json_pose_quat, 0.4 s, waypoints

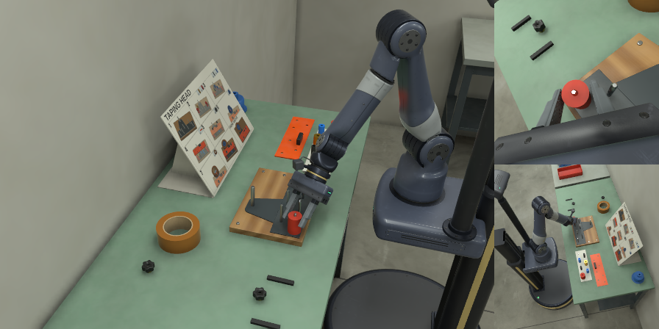R 375 289 66, 28 62 -73, 91 -40 0, 44. Base. Camera 167 1325 997, 26 -77 -58, -95 -31 -1
{"arm": {"position": [0.375, 0.289, 0.066], "rotation": [0.198, -0.780, -0.508, -0.307], "gripper": 0.044}, "base": [0.000, 0.000, 0.000]}

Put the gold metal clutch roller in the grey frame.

{"arm": {"position": [0.375, 0.288, 0.070], "rotation": [0.199, -0.779, -0.508, -0.308], "gripper": 0.051}}
